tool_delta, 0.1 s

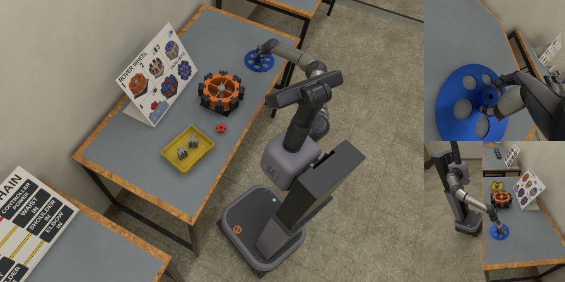R 272 1283 1264, 0 100 0, -20 0 98, 36, tips 12 13 105, 20 62 105, 4 61 105, -8 34 49. Base. Camera 2104, 1 87 50, 100 -1 0

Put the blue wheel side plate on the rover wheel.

R500499490500500500485t504529492i498486497m500486495r500501499 B500500500
